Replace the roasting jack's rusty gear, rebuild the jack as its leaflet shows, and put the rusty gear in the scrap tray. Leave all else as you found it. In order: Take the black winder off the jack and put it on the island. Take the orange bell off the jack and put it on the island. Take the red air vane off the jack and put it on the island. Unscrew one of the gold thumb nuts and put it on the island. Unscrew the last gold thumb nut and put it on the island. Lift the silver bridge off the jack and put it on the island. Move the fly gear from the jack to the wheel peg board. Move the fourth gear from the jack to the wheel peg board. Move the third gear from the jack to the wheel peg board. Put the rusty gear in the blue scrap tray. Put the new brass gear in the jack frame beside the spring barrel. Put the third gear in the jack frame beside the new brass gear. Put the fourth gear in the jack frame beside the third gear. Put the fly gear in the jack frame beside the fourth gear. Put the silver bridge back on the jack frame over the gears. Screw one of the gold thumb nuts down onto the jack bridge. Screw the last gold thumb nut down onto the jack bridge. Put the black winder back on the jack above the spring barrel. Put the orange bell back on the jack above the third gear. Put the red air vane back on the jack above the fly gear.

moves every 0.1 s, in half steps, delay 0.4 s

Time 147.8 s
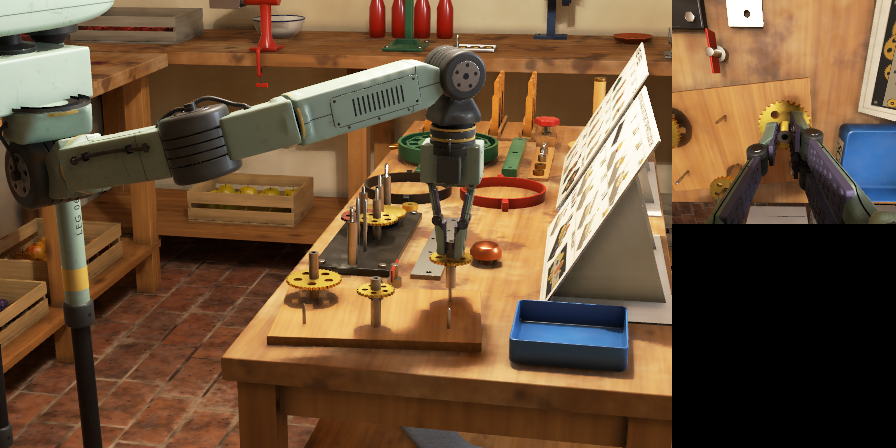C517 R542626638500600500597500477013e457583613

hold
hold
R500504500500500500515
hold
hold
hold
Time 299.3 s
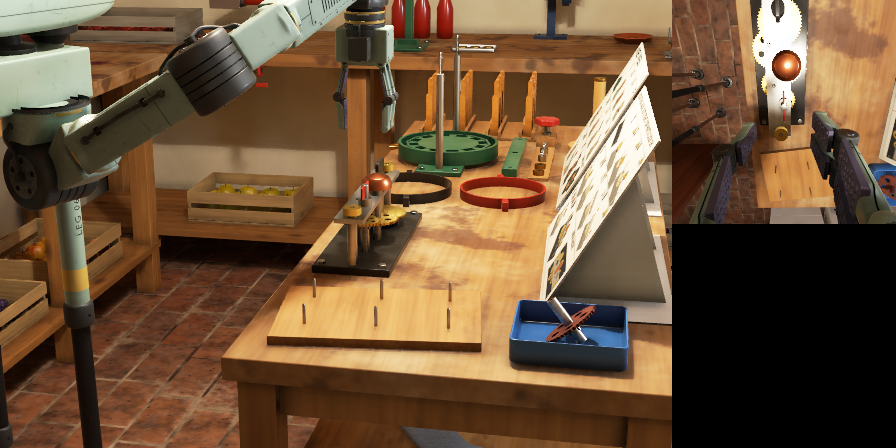C517 R513592697500600500597500475060e460562630

hold
hold
hold
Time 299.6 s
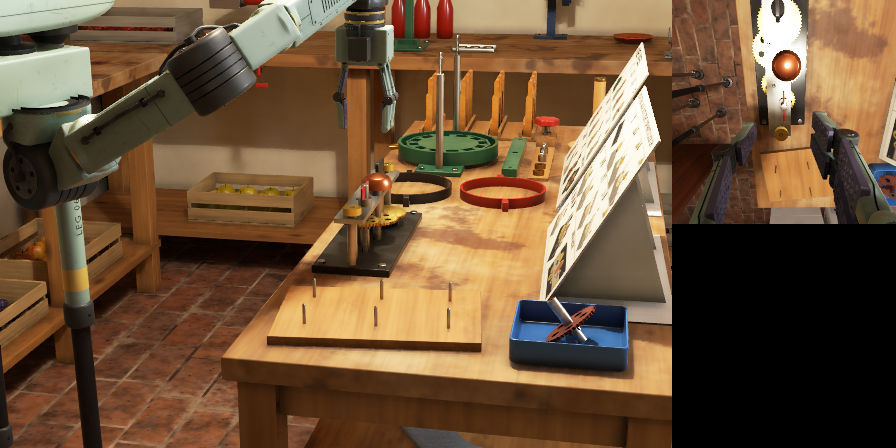C517 R513592697500600500597500475060e460562630

done
